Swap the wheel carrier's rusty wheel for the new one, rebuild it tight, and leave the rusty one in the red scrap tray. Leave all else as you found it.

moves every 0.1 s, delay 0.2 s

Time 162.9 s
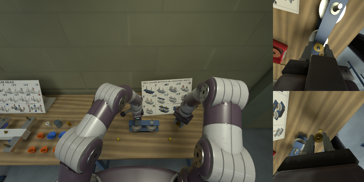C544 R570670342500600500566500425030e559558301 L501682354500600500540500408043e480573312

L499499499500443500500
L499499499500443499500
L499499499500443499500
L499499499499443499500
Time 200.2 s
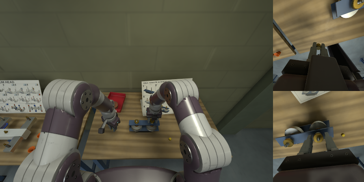C544 R530681355500600500600500497030e537568313 L465671334500600500587500451016e460555296

R500499500500504500500
R500499500500523500500
R500499499500544501500
R500499499500555501500
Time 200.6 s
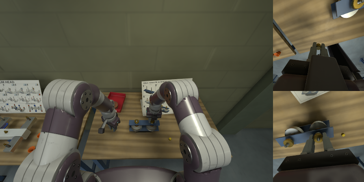C544 R530681355500600500600500491029e537568313 L465671334500600500587500451016e460555296

R500499499500557501500
R500499499500557501500
R500499499500557501500
R500499499500557501500
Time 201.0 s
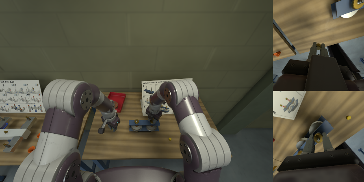C544 R530681355500600500564500423029e537568313 L465671334500600500587500451016e460555296

R500499499500557501500
R500499499500557501500
R500499499500557501500
R500499499500557501500
